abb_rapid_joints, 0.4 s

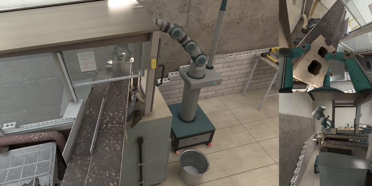R joints 96 39 -5 44 51 83 2, 121 -748 1248, 74 -31 -59, -21 -95 24, 61, tips 0 -64 179, 6 4 165, -40 30 179. Camera 1451 -902 1965, -76 18 -62, 24 97 -2
MoveAbsJ [95.6,39.5,-4.8,44.5,50.8,82.8,1.7], vmax, fine, tool0;
g_MoveTo 61.2;
Set_thumb [0.0,-63.6,178.7];
Set_index [5.9,3.7,164.6];
Set_middle [-40.3,30.5,179.1];

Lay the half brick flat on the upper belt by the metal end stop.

MoveAbsJ [95.6,39.6,-4.9,44.1,50.5,83.3,2.1], vmax, fine, tool0;
g_MoveTo 65.8;
Set_thumb [0.0,-66.9,178.6];
Set_index [8.9,5.2,165.1];
Set_middle [-43.1,32.4,179.0];
